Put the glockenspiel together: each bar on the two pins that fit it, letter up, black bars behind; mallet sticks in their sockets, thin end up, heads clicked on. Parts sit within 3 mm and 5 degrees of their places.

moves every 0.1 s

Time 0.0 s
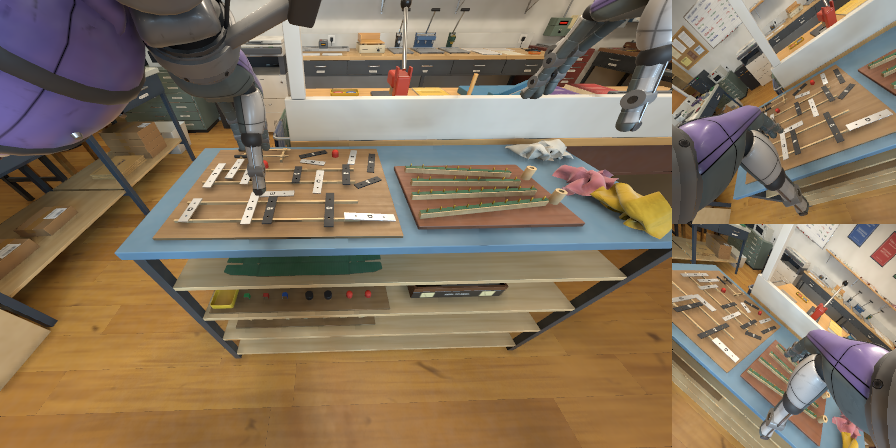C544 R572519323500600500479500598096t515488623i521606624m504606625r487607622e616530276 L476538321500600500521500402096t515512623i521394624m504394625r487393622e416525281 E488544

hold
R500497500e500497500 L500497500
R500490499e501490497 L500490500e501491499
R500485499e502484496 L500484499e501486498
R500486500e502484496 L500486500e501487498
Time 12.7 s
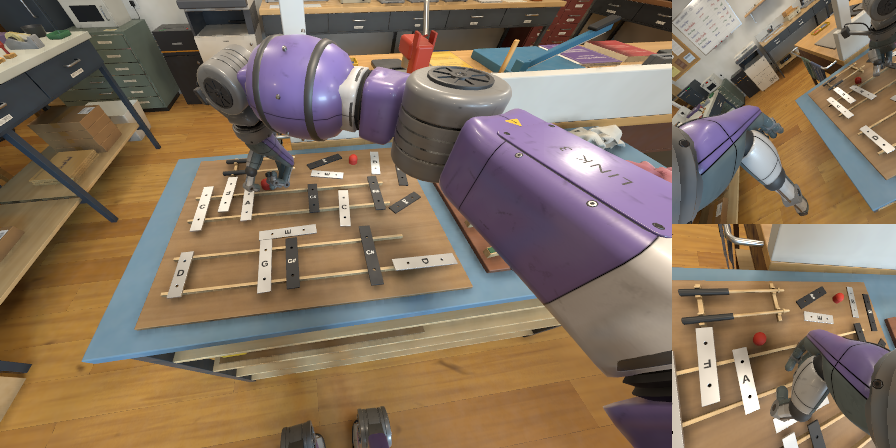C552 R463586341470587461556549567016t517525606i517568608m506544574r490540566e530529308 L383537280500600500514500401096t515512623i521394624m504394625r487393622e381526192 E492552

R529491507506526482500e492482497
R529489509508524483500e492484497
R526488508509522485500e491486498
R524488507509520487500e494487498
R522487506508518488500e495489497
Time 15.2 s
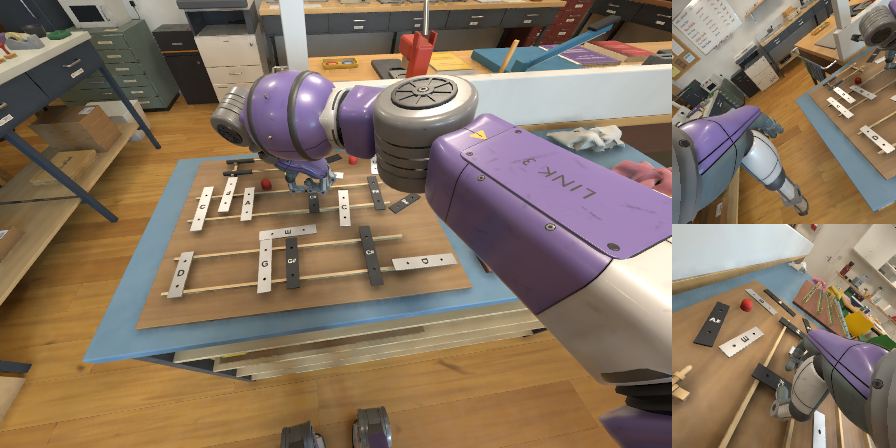C552 R488595349500600500599500512016t517525606i517568608m506544574r490540566e524532306 L383537280500600500514500401096t515512623i521394624m504394625r487393622e381526192 E492552

R499513499
R500510499
R500509499
R500506500
hold
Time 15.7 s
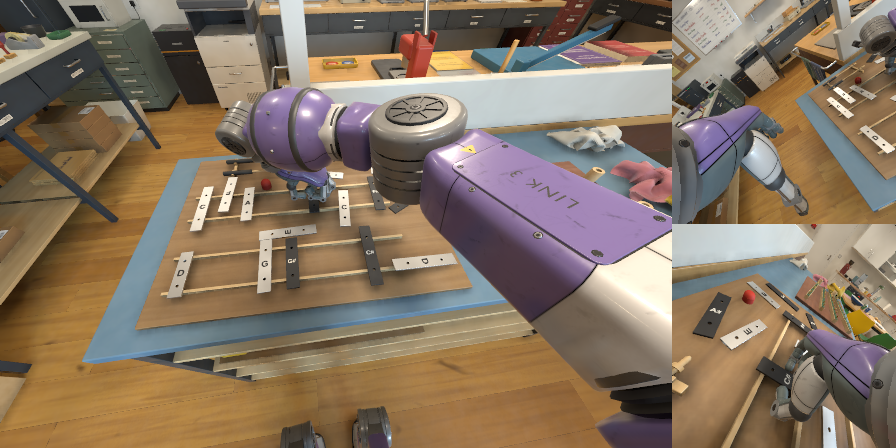C552 R488599348500600500599500511016t517525606i517568608m506544574r490540566e523536305 L383537280500600500514500401096t515512623i521394624m504394625r487393622e381526192 E492552

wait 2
Rt501505500i501495500
hold
Rt500504500i500495500
Rt499500500i500499500
Rt499500499i500497498m500500499r500500499
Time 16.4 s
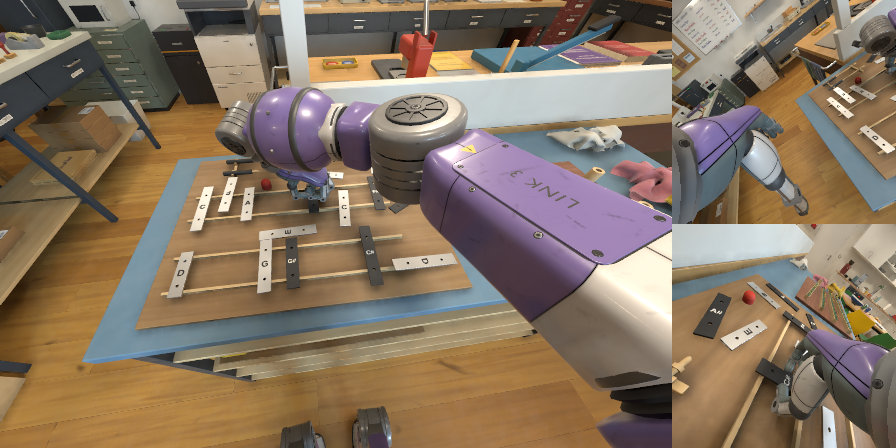C552 R488599348500600500599500511010t517529607i518564608m506544574r490540566e523536305 L383537280500600500514500401096t515512623i521394624m504394625r487393622e381526192 E492552

Rt500501499i501496498m500500497r500500497
R500497500t501503498i501495498
R500493500t501504499m500500497r500500497
R500488500i501494498m500500497r500500497
R500486500t500505498m500500497r500500497
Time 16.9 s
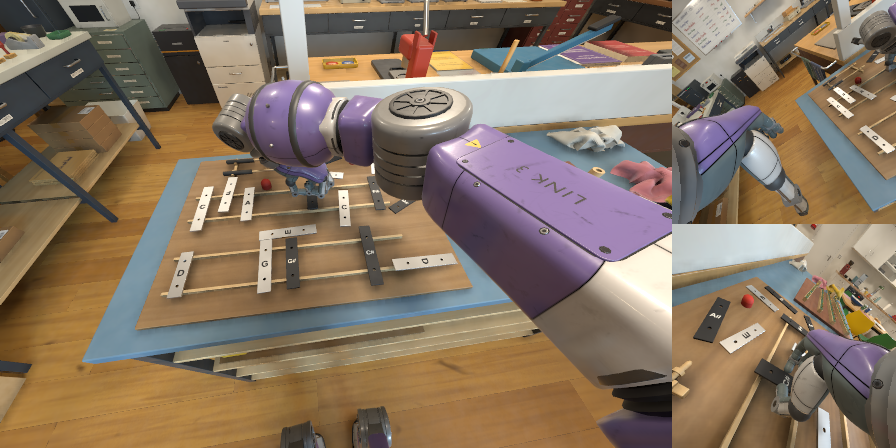C552 R488596348500600500599500512010t518529607i518563608m506544569r490540561e524535306 L383537280500600500514500401096t515512623i521394624m504394625r487393622e381526192 E492552

R500489500t500506497i501493497m500500497r500500497
R500494500t500507497i501492497m500500497r500501497
hold
Rt500508497m500500497r500501498
hold
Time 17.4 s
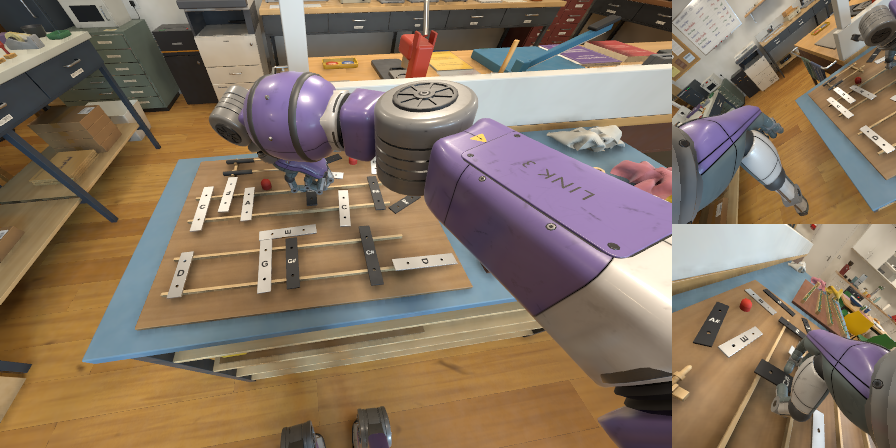C552 R488593348500600500599500511010t518529607i518563608m506544565r490542557e524533306 L383537280500600500514500401096t515512623i521394624m504394625r487393622e381526192 E492552

R507497501
R519492502t500508496m500501498r500501499
R537490503e539482512
R553493504e553472511
R564496505e559475508
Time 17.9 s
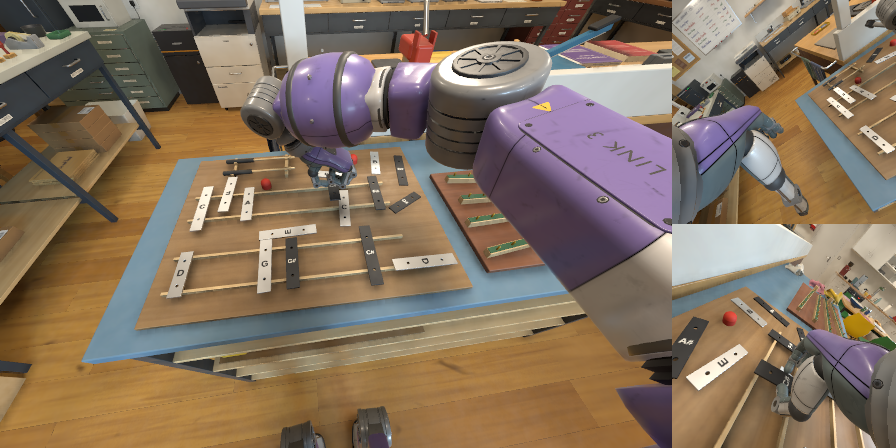C552 R501590349500600501599500512010t518529607i518563608m506545563r490543556e538527310 L383537280500600500514500401096t515512623i521394624m504394625r487393622e381526192 E492552

R570497505e564476502
R571498504499499500500e562480497
R572498505e562487492
R570498505e558492488
R570498505e555493484
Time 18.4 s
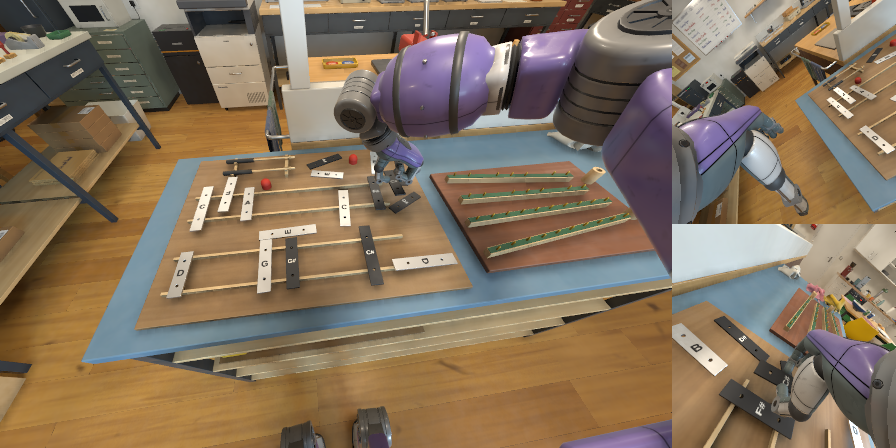C552 R540589352499600500599501513010t518529607i518563608m506545563r490543556e570519307 L383537280500600500514500401096t515512623i521394624m504394625r487393622e381526192 E492552

R570498505500500500500e552494481
R569498505
R569499505
R570498505500500500500
R571498505
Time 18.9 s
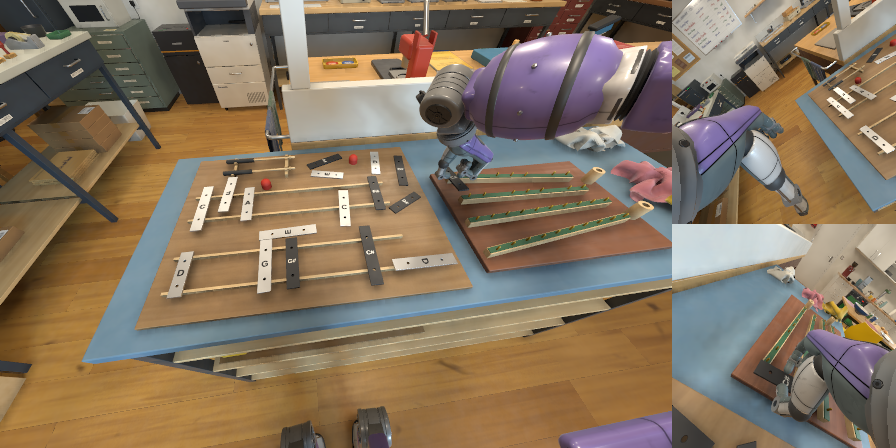C552 R576588354498600500599502513010t518529607i518563608m506545563r490543556e594518296 L383537280500600500514500401096t515512623i521394624m504394625r487393622e381526192 E492552

R571498505500500500500
R570498505
R570498505500499500500e525501477
R569498505
R568498505
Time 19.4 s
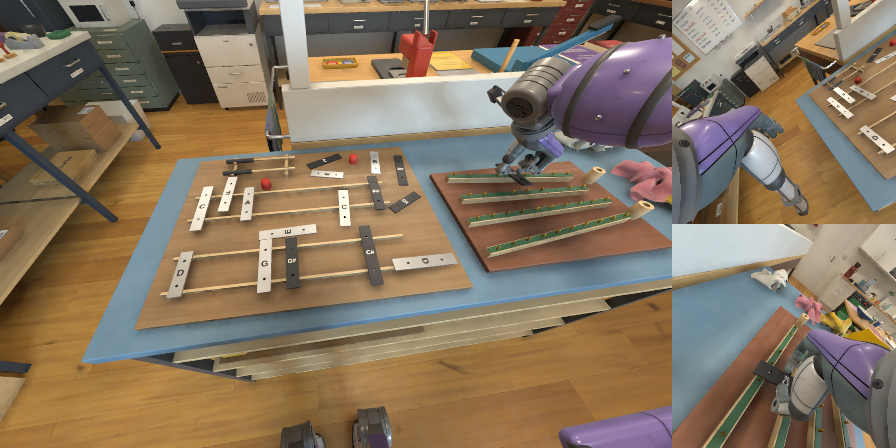C552 R611587356498600499599502514010t518529607i518563608m506545563r490543556e608520284 L383537280500600500514500401096t515512623i521394624m504394625r487393622e381526192 E492552

R570499505
R568499505
R559501504e502502499
R547506504501500500500e498502502
R529506504e497503503
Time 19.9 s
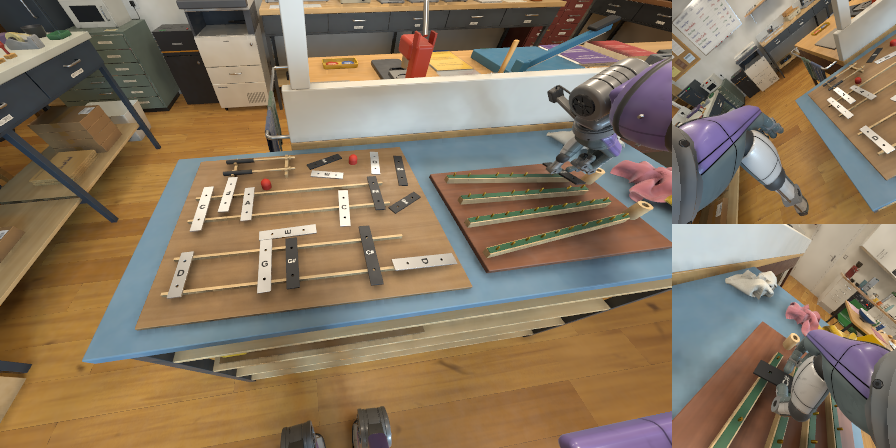C552 R641589358497600499599503514010t518529607i518563608m506545563r490543556e611522281 L383537280500600500514500401096t515512623i521394624m504394625r487393622e381526192 E492552

R512504502e499505502
R502501501
hold
hold
R500503499502500499500
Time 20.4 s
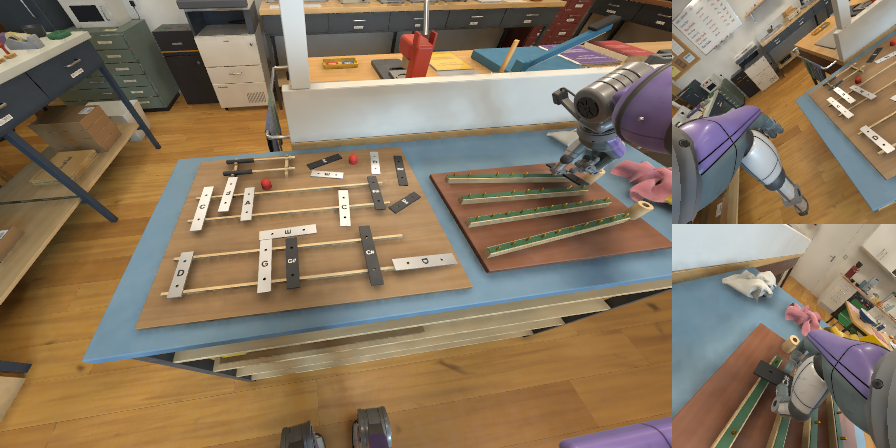C552 R643589359498600500599502514010t518529607i518563608m506545563r490543556e611524281 L383537280500600500514500401096t515512623i521394624m504394625r487393622e381526192 E492552

R500506498503500499500
R500507498
R499506499
R499507500 L500500500
R500507500
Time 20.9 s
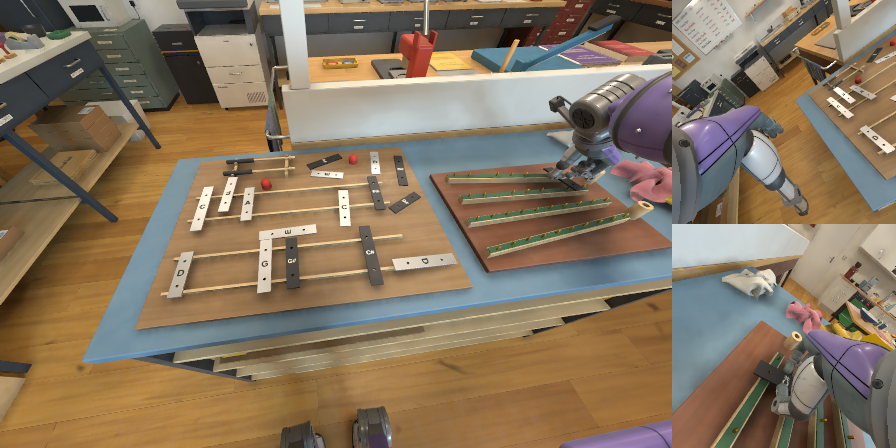C552 R643593358499600502599501514010t518529607i518563608m506545563r490543556e612525280 L383537280500600500514500401096t515512623i521394624m504394625r487393622e381526192 E492552

R500506500
R500503500
hold
hold
Rt500504498i501496498
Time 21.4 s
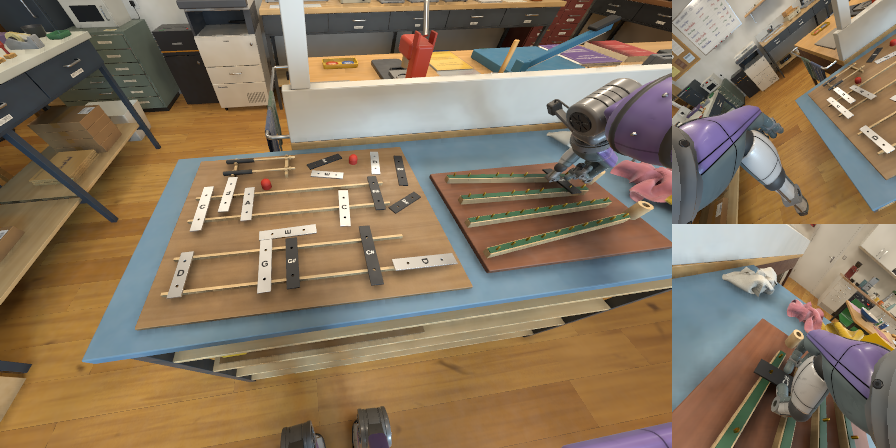C552 R643594358499600502599501514010t518529607i518563608m506545563r490543556e612525280 L383537280500600500514500401096t515512623i521394624m504394625r487393622e381526192 E492552

Rt500499500i500499500
R500499500i500501500
R500497500t500498500i500502500
R500494500t500497500i500503500
R500490500t499497500i499505500m500499505r500499504
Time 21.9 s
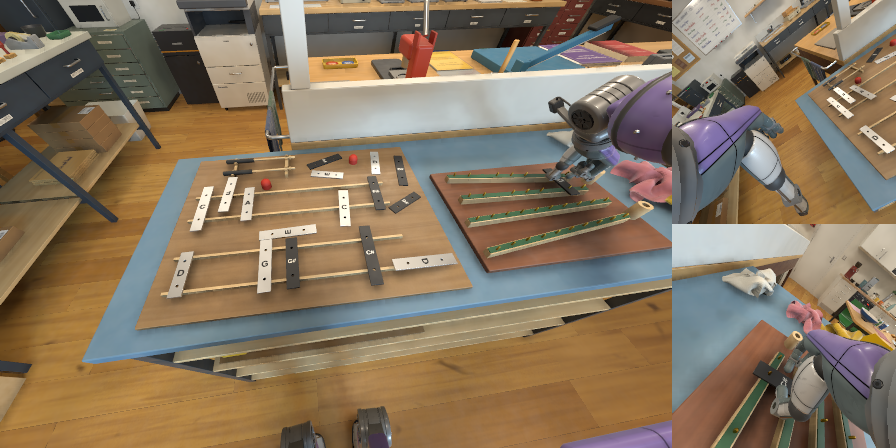C552 R643593358499600503599501514013t518527607i518565609m506545563r490543556e612525280 L383537280500600500514500401096t515512623i521394624m504394625r487393622e381526192 E492552

R500488500i499504499m500499506r500498506
R498486500m500500506r500498507
R490485499500497500500m500500506r500499505
R479485498500493500500m500500505r500500503
R461490496500482500500m500500504r500500502e512494483
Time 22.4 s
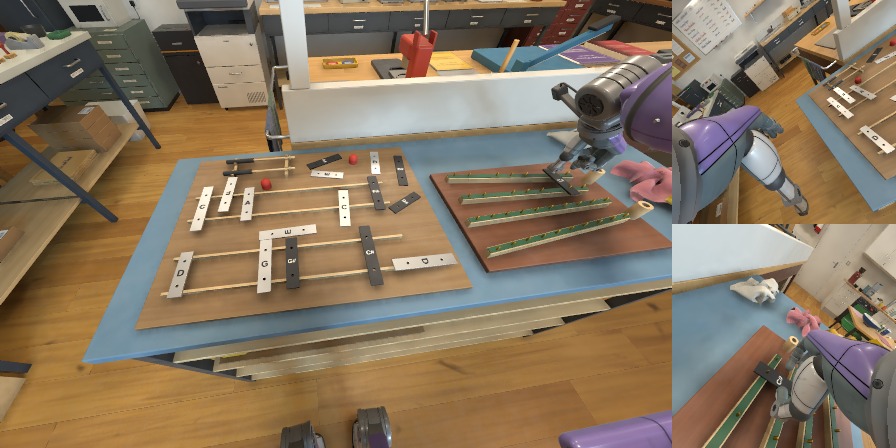C552 R637585358499600503598501521017t517525607i517569608m506544573r490540565e614523277 L383537280500600500514500401096t515512623i521394624m504394625r487393622e381526192 E492552

R445496495500473500500m500500502e513496480
R435500495500468500500e511498481 Le500502501
R432502494500467500500e507501487
R431502494499467500500e504501493
R430501494499467500500i500499500e501499498
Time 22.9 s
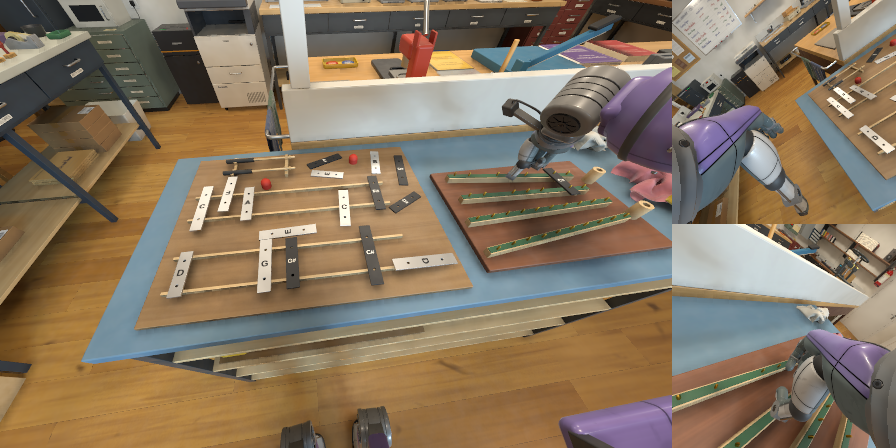C552 R604585355499600502572500570017t517525607i517569608m506544574r490540566e619521269 L383536280500600500514500401096t515512623i521394624m504394625r487393622e381526192 E492552

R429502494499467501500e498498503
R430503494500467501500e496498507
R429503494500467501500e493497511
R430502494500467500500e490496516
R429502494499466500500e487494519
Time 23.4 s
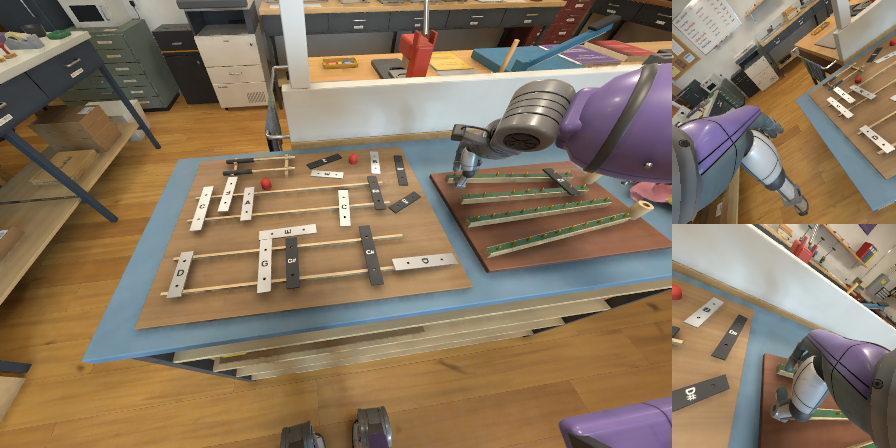C552 R572586352499600501528500596016t517525607i517568608m506544574r490540566e616520274 L383537280500600500514500401096t515512623i521394624m504394625r487393622e381526192 E492552

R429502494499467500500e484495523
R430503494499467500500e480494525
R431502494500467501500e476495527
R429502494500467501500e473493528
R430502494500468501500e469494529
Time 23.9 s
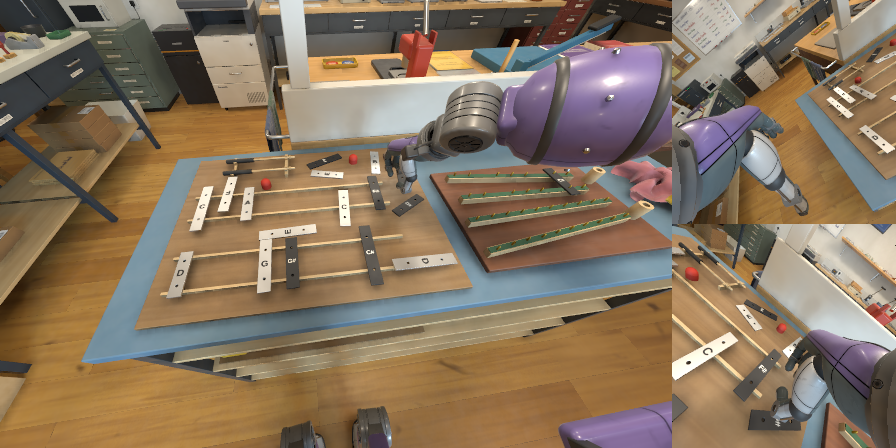C552 R536587349499600500470500595016t517525607i517568608m506544574r490540566e605517287 L383537280500600500514500401096t515512623i521394624m504394625r487393622e381526192 E492552

R430502494500467501500e463493530
R430502494500467501500
R430502494501467501500
R429502494501467501500
R429502495501467500500
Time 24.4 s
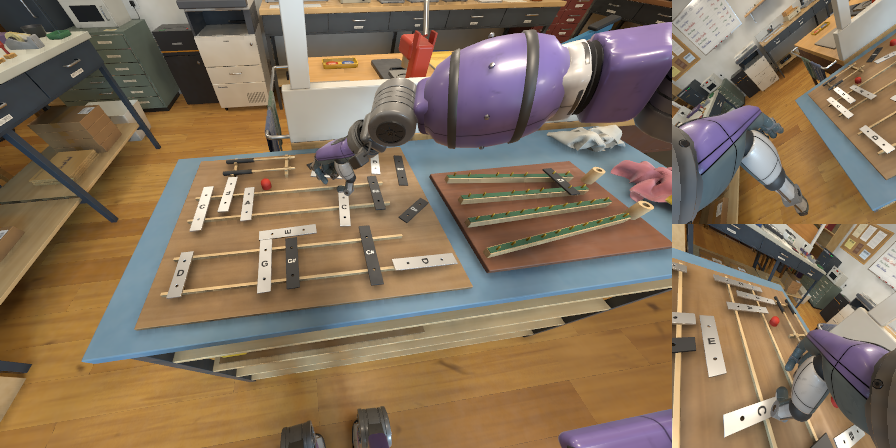C552 R500588346500600500422500563016t517525607i517568608m506544574r490540566e584515302 L383537280500600500514500401096t515512623i521394624m504394625r487393622e381526192 E492552

R431501495500468500500
R431502495500468501500e445521518
R430502495500467501500e439527514
R432502495501467500500e432530509
R436503494501468500500e428529502
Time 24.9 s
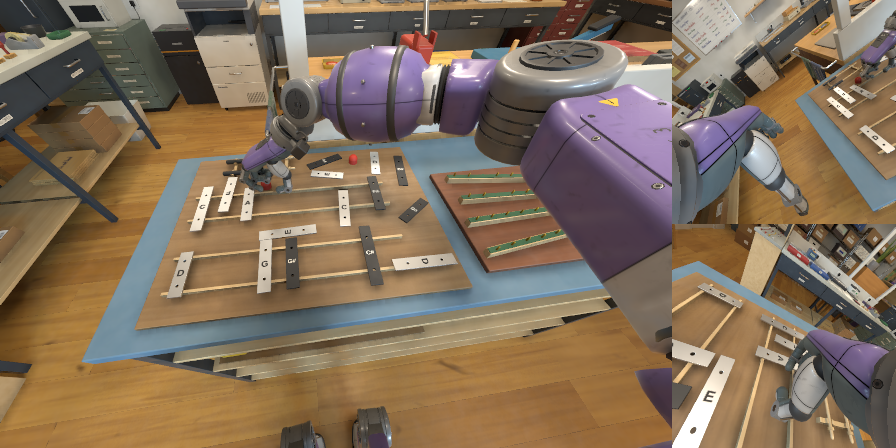C552 R462589343501600499400501505016t517525607i517568608m506544574r490540566e554526310 L383537280500600500514500401096t515512623i521394624m504394625r487393622e381526192 E492552

R450505495501476501500e440522496
R464507496501484501500
R483506499501493501500
hold
hold
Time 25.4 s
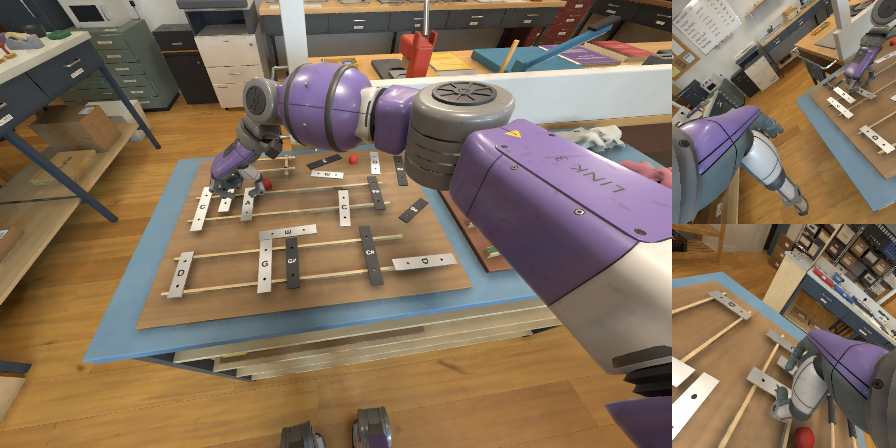C552 R449591342499600500401499485016t517525607i517568608m506544574r490540566e534534309 L383537280500600500514500401096t515512623i521394624m504394625r487393622e381526192 E492552

hold
R500508502
R500515504501500499500
R500517503
R500512502
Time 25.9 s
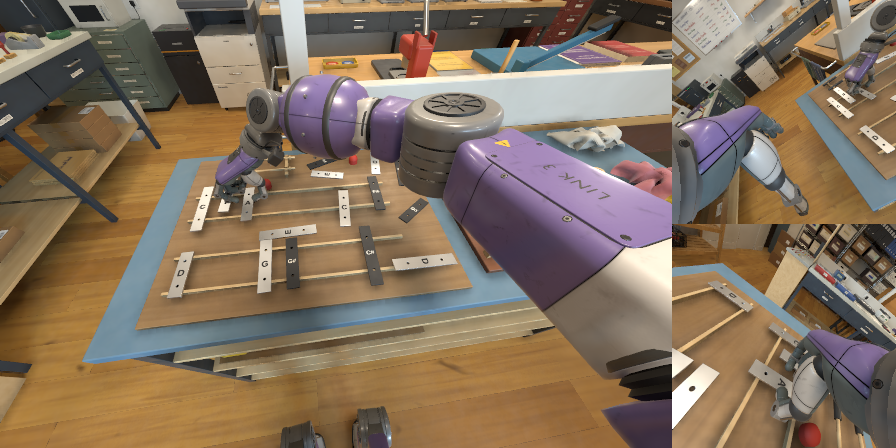C552 R450596343500600501401500485016t517525607i517568608m506544574r490540566e533537308 L383537280500600500514500401096t515512623i521394624m504394625r487393622e381526192 E492552

R500510500
R500509500
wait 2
R500500500
hold
Rt501503499i501497500
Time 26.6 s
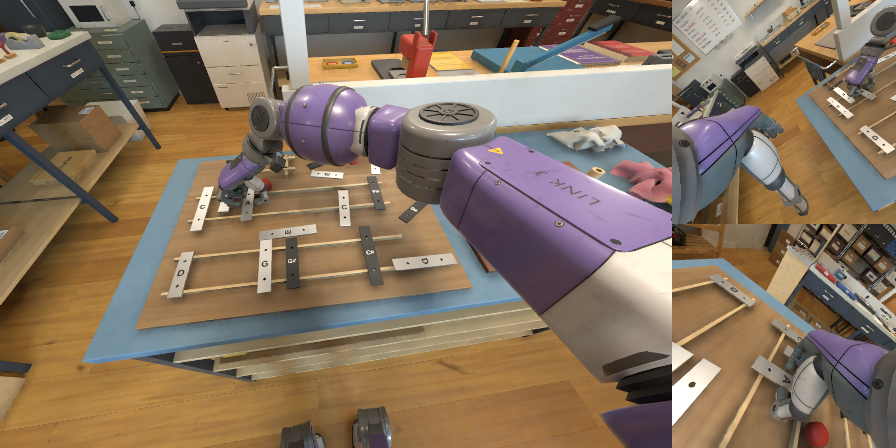C552 R449599343500600501401500486016t517525607i517568608m506544574r490540566e532539308 L383537280500600500514500401096t515512623i521394624m504394625r487393622e381526192 E492552

Rt501505499i501495500
hold
Rt500503500i500495500
Rt500498500i500499500
Rt500500499i500497498m500500499r500500499
Rt500502499m500500497r500500497
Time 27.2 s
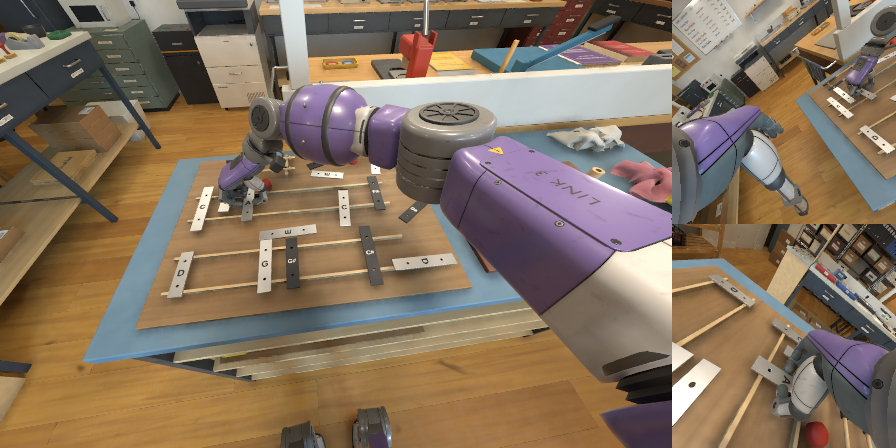C552 R450599343500600501401500486011t517528606i518563608m506544574r490540566e532539308 L383537280500600500514500401096t515512623i521394624m504394625r487393622e381526192 E492552

hold
R500499500t500504499i501495499m500500497r500500497
R500495500t500504498i501494498m500500497r500500497
R500491500t500505498i501493498m500500497
R500487500t500506497i501492497m500500497r500500497
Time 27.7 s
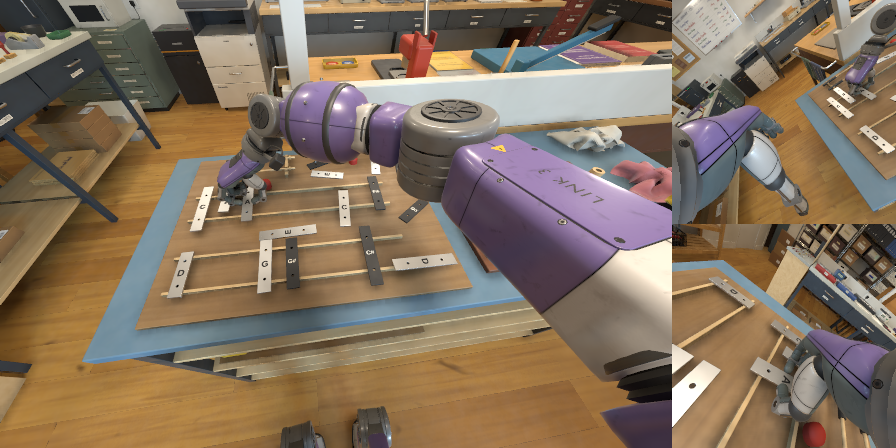C552 R450598343500600501401500485010t517529607i518563608m507544569r490540561e533538308 L383537280500600500514500401096t515512623i521394624m504394625r487393622e381526192 E492552

R500487500
R500491500t501507497i502491496m500500497r500501497
R500496500
Rm500500497
Rt500507496i501492496m500501498r500501499
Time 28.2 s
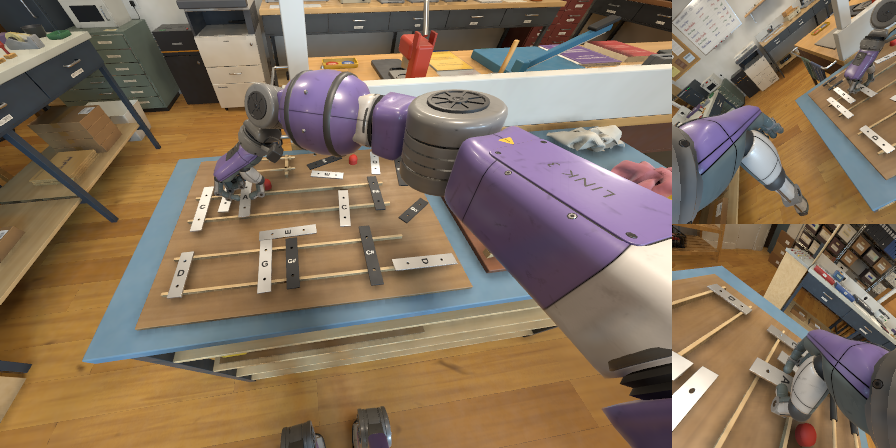C552 R450593343500600501401500486010t518529607i518563608m507544565r490541557e533536308 L383537280500600500514500401096t515512623i521394624m504394625r487393622e381526192 E492552

R502499500
R514496499e518493504
R530493498m500500499r500501499e536490507
R548493496e554491506
R561496495e565494502
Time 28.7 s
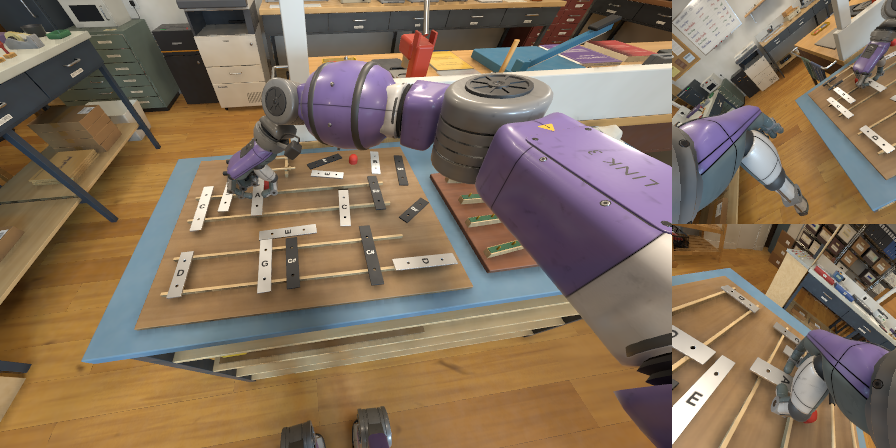C552 R460591342500600501401500486010t518529607i518563608m507545563r490543556e546533310 L383537280500600500514500401096t515512623i521394624m504394625r487393622e381526192 E492552

R570498494e571495496
R571499493e568497490
R573498494499500500500e565497485
R572499494e560499480
R574499494e557500476
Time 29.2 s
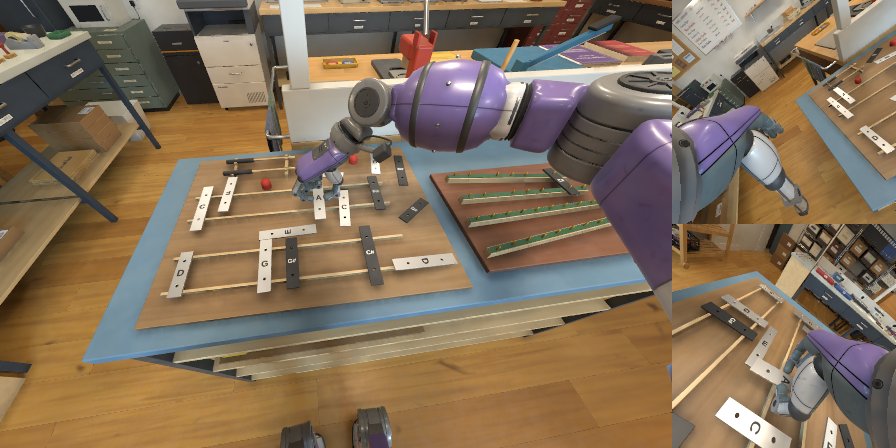C552 R496590339500600501401500486010t518529607i518563608m507545562r490543556e580531304 L383537280500600500514500401096t515512623i521394624m504394625r487393622e381526192 E492552

R572499494e553500472
R571499494e547502470
R572499494e544501467
R573499494498500500500e540498466
R573499493
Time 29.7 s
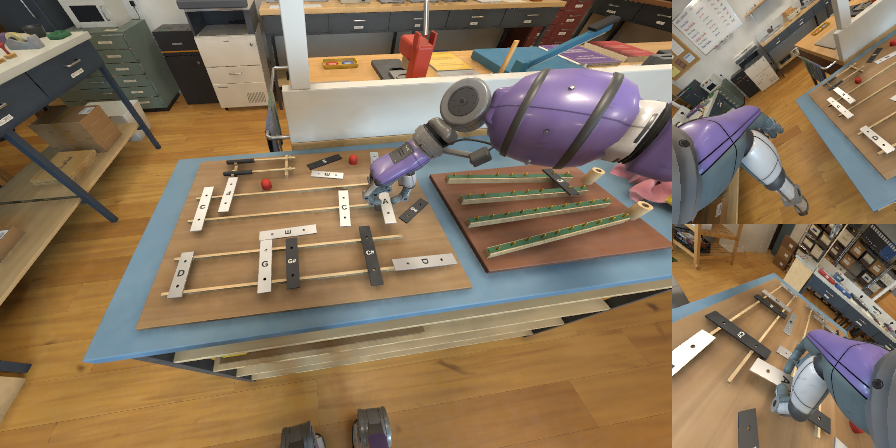C552 R532590335499600500401499486010t518529607i518563608m507545562r490543556e605531288 L383537280500600500514500401096t515512623i521394624m504394625r487393622e381526192 E492552

R572498494
R573499494
R573499494
R573499494e517497474
R573499494e513496479
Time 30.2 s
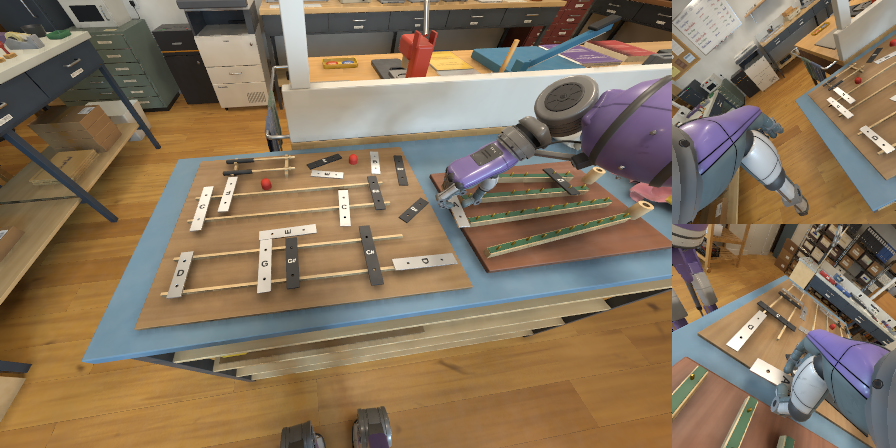C552 R569589332499600500401499486010t518529607i518563608m507545562r490543556e618531271 L383537280500600500514500401096t515512623i521394624m504394625r487393622e381526192 E492552

R572499495499499499500e509497483
R572499495e506499488
R571498495e503500493
R571499494e501500499
R569500494499500499500
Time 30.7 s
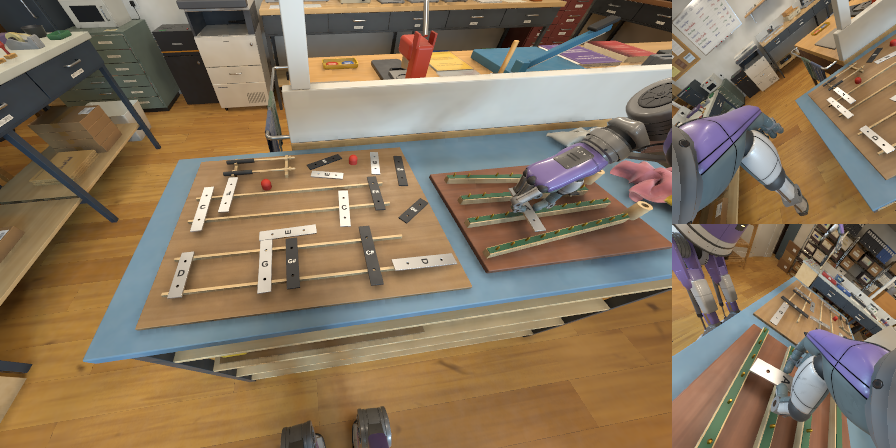C552 R606588328499600499401499485010t518529607i518563608m507545562r490543556e621530265 L383537280500600500514500401096t515512623i521394624m504394625r487393622e381526192 E492552

R556502496
R541505497
R523505498
hold
hold
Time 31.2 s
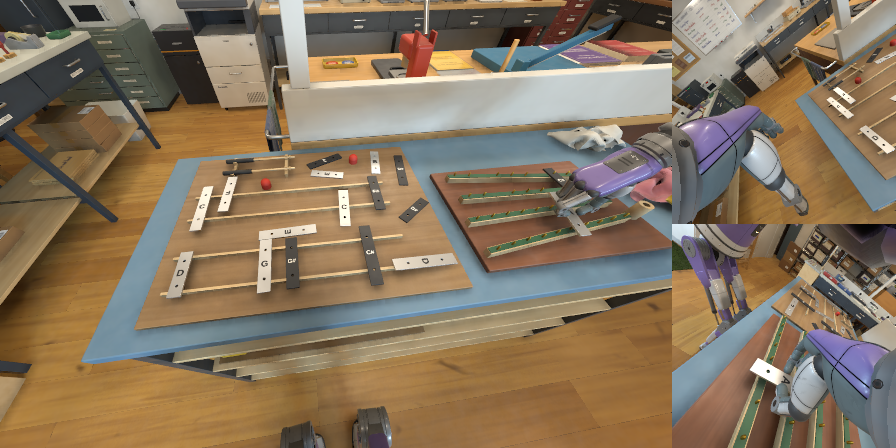C552 R624589326499600499401499485010t518529607i518563608m507545562r490543556e619531270 L383536280500600500514500401096t515512623i521394624m504394625r487393622e381526192 E492552

hold
R500501503497499499500t498507496
R500502504495498499500
R499503503
R500503501
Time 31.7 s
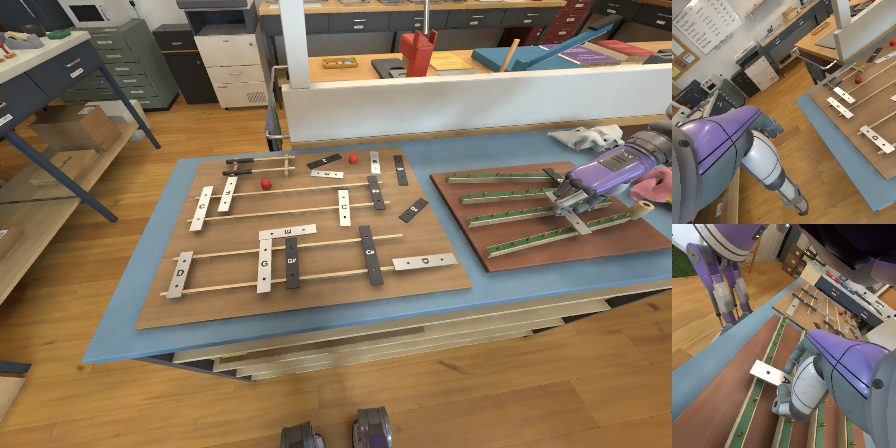C552 R624590327500600494401499484010t516529607i518563608m507545562r490543556e616532274 L383537280500600500514500401096t515512623i521394624m504394625r487393622e381526192 E492552

R501504500
R500506500
R499507500
R500506500
R500507500
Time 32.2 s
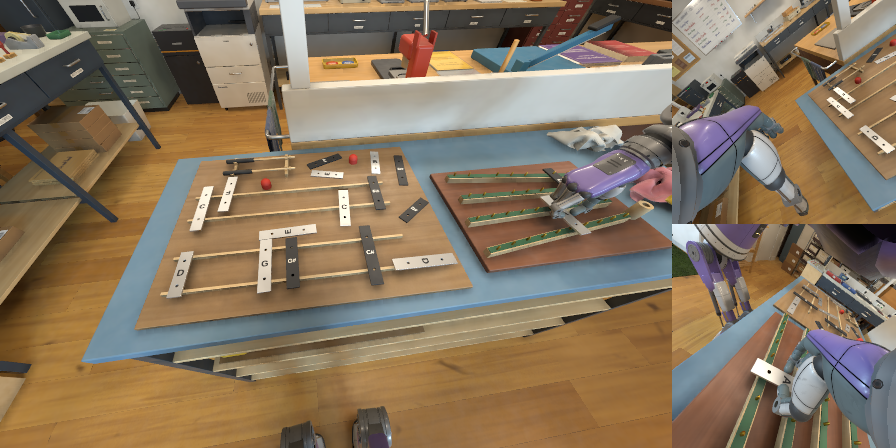C552 R624592327500600494401499484010t516529607i518564608m507545562r490543556e616533275 L383537280500600500514500401096t515512623i521394624m504394625r487393622e381526192 E492552

R500508500
hold
hold
Rt502504499i500496499
Rt502505499i500497500
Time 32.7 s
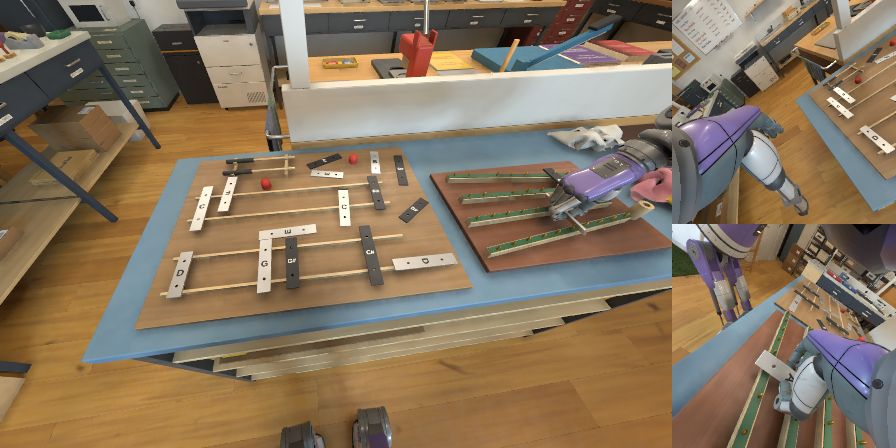C552 R624594327500600494401499484002t516533605i519556605m507545562r490543556e616533275 L383537280500600500514500401096t515512623i521394624m504394625r487393622e381526192 E492552

Rt501503499i500498500
Rt499500500i500501500
R499499501t499498501i500502500
R499498500t499497501i500503500
R500497500t499496500i500503500
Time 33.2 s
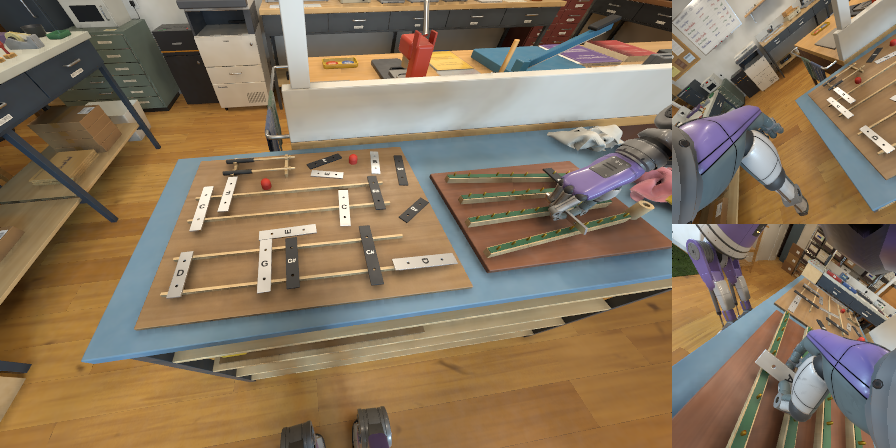C552 R623593327500600494401499483003t517533606i519557605m507545562r490543556e616533275 L383536280500600500514500401096t515512623i521394624m504394625r487393622e381526192 E492552

R501494500t499496500i499503500
R500491500t499494500i499508500m500500502r500499502
R500488500t500494501i499508501m500499506r500499505
R498486500t501497500i499507502m500498507r500499505
R488484499m500499507r500499506
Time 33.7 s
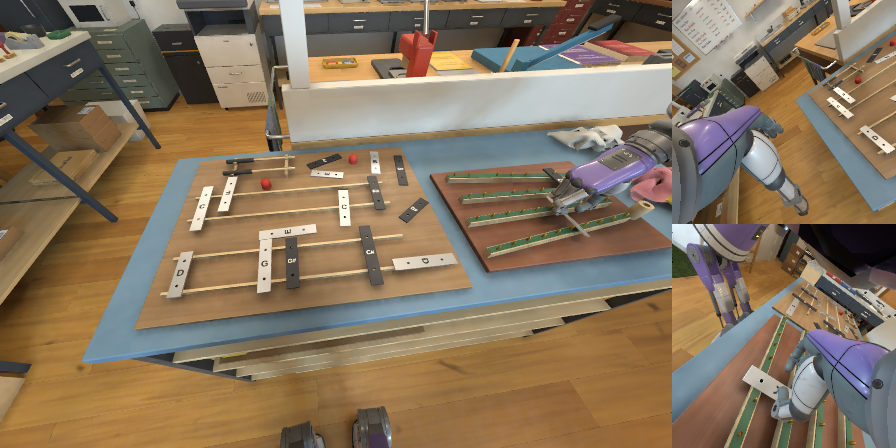C552 R623588327501600494401500484015t516525606i518566606m507543568r490542560e616531274 L383537280500600500514500401096t515512623i521394624m504394625r487393622e381526192 E492552

R475485496m500500506r500499505
R458490493r500499504
R443496490i500501500e513495474
R434501489e510494478
R430502489501501501500r500500501
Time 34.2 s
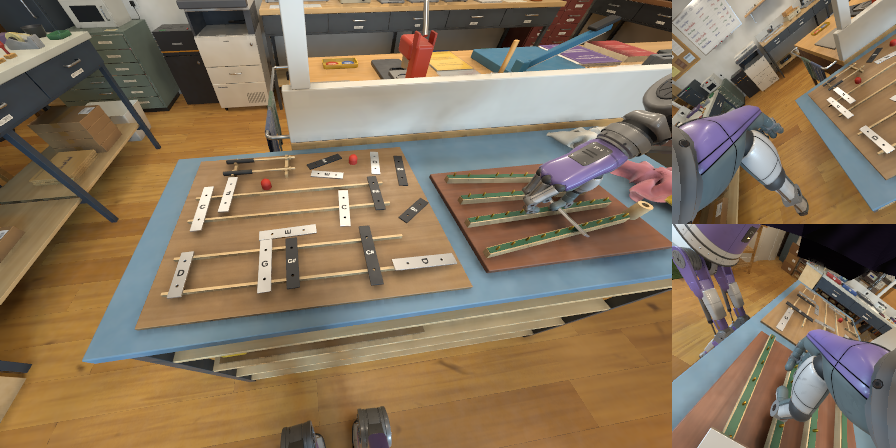C552 R601585324502600494401501483016t517525606i517568607m507543574r490540565e622529263 L383537280500600500514500401096t515512623i521394624m504394625r487393622e381526192 E492552

R429502488m500500501
R430502488
R429502488
R430502489
R429502489501500502500
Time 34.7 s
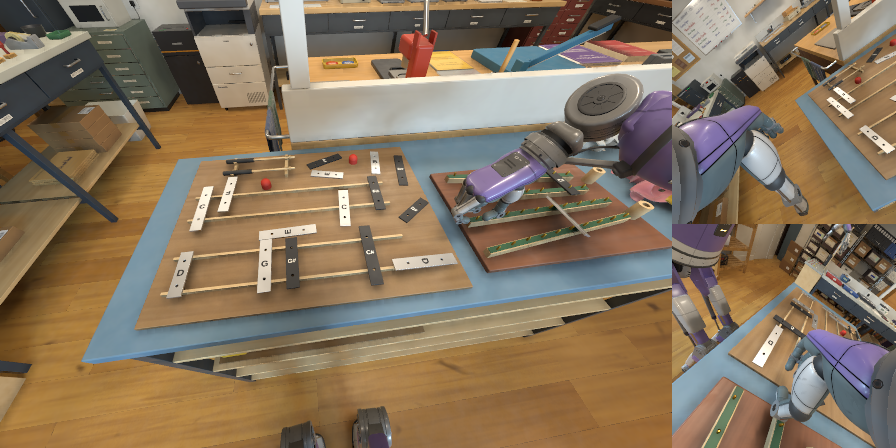C552 R565585318502600495401501484016t517525606i517569607m507543574r490540566e622529264 L383537280500600500514500401096t515512623i521394624m504394625r487393622e381526192 E492552

R431502489e488499524
R430502489501501501500
R429502489
R429503489
R430503489501500501500e468501540
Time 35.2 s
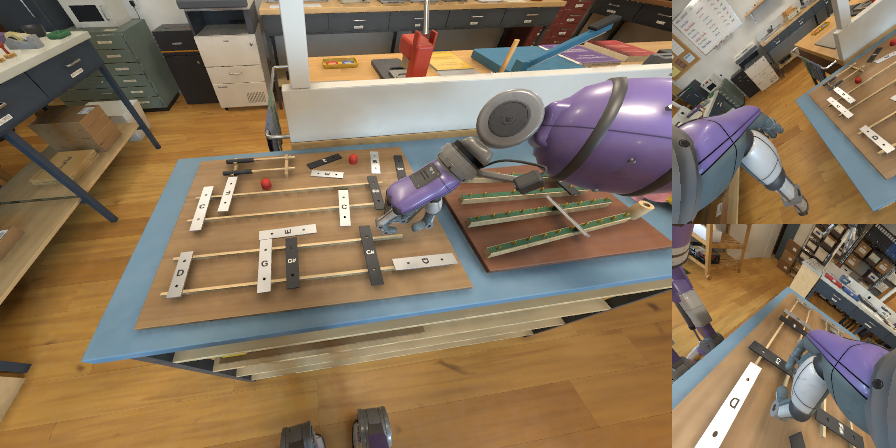C552 R530586313501600496401501485016t517525606i517569607m507543574r490540566e613529279 L383536280500600500514500401096t515512623i521394624m504394625r487393622e381526192 E492552

R430502489e463497541
R429502489501501501500
R429502489501501501500
R428502489e445499537
R429502489e440497533
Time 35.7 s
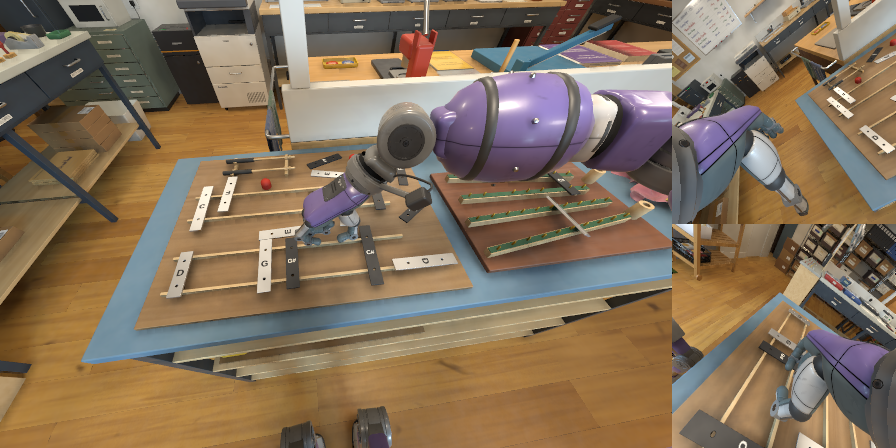C552 R499587308501600497401501486016t517525606i517569607m507543574r490540566e590528300 L383536280500600500514500401096t515512623i521394624m504394625r487393622e381526192 E492552

R429502489501500501500e437497528
R430503489e435499522
R430503489501501501500e433500516
R429502489502501501500e431501510
R430502490e432502503
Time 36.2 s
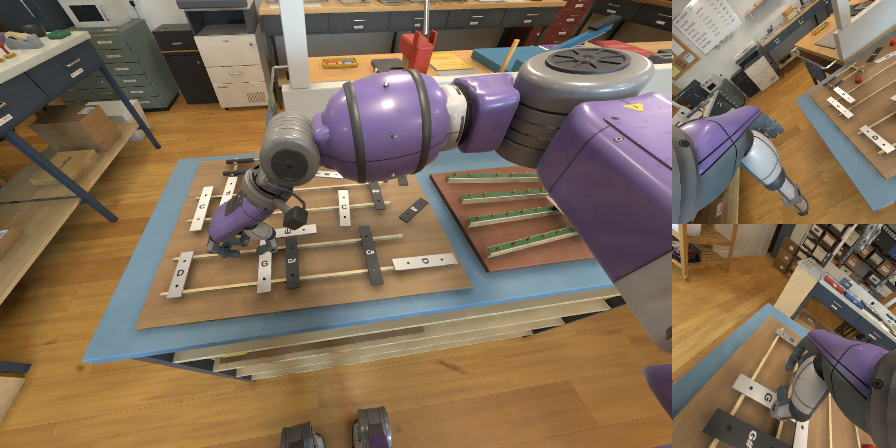C552 R460588302501600498401500486016t517525606i517569607m507543574r490540566e556528310 L383537280500600500514500401096t515512623i521394624m504394625r487393622e381526192 E492552

R431503490e433504498
R433504490
R445506491501501501500e449517490
R459507493e463522489
R477507497e479519492
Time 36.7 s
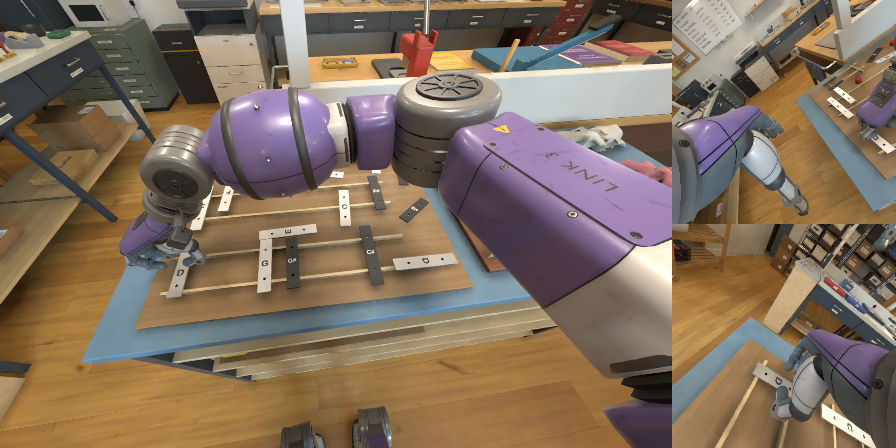C552 R431590297500600499401500487016t517525606i517569607m507543574r490540566e528533307 L383536280500600500514500401096t515512623i521394624m504394625r487393622e381526192 E492552

hold
hold
R500500500
R500501500
R500508501501500500500e500511499
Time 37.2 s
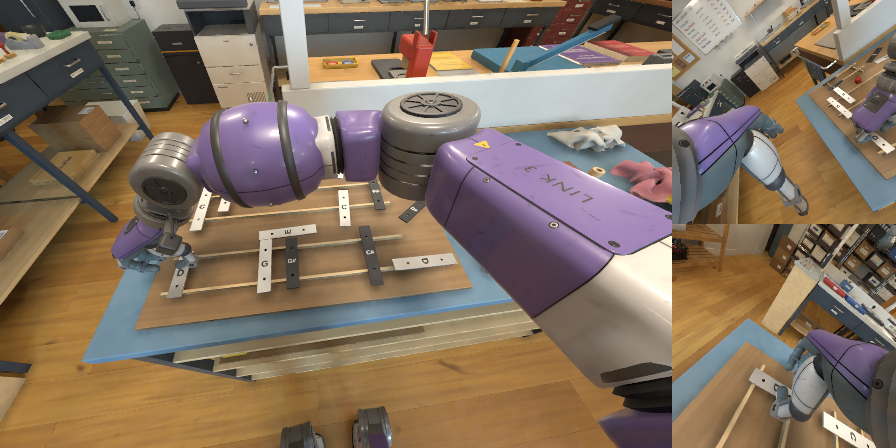C552 R428591297500600500401500487016t517525606i517569607m507543574r490540566e526536306 L383537280500600500514500401096t515512623i521394624m504394625r487393622e381526192 E492552

R500515501e501520497
R500516500
R500512500
R500510500
R500509500e501511498
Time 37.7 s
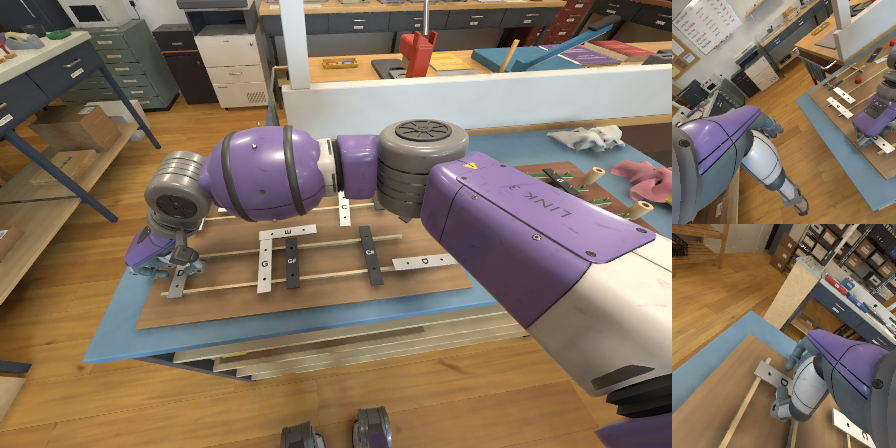C552 R429598297500600500401500487016t517525606i517569607m507543575r490540566e526543305 L383537280500600500514500401096t515512623i521394624m504394625r487393622e381526192 E492552

R500506500e501510498
hold
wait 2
Rt500502501i500498501
Rt500504501i500496501
Rt500504500i500495500
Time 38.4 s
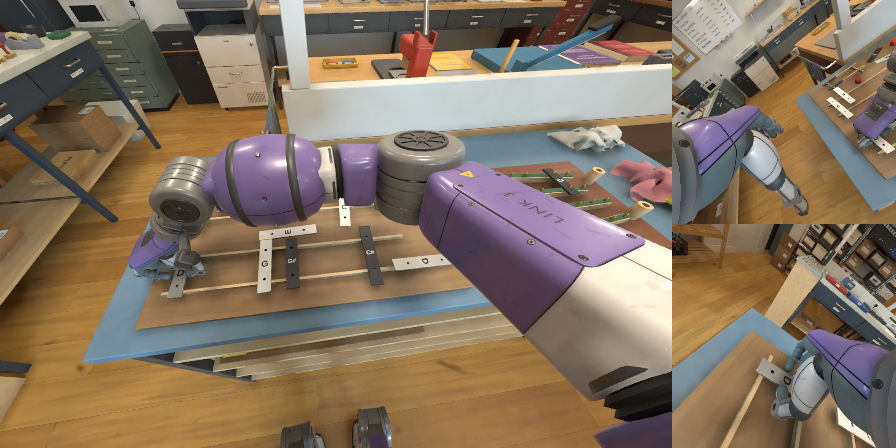C552 R429599297500600501401500487013t517527607i517567608m507543574r490540566e526545305 L383537280500600500514500401096t515512623i521394624m504394625r487393622e381526192 E492552

Rt501503500i501495500
Rt501500500i500499500
Rt500500499i500498499m500500499r500500499
Rt500503498i501495497m500500497r500500497
Rt500506497i501493496
R500499500t500505498i501495498m500500497r500500497
